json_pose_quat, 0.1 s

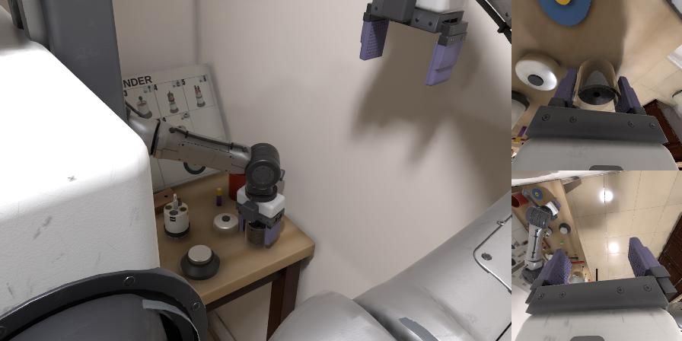R 527 39 508, 0 0 -100, 0 -100 0, 94. L 521 299 34, 0 0 -100, 28 -96 0, 60. Base. Camera 29 -279 692, 53 65 -55, 79 -61 5
{"right": {"position": [0.527, 0.039, 0.508], "rotation": [0.000, -1.000, 0.000, 0.000], "gripper": 0.094}, "left": {"position": [0.521, 0.299, 0.034], "rotation": [0.001, 0.990, 0.141, 0.000], "gripper": 0.060}, "base": [0.000, 0.000, 0.000]}

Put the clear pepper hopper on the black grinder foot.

{"right": {"position": [0.526, 0.039, 0.508]}, "left": {"position": [0.516, 0.299, 0.044], "gripper": 0.050}}
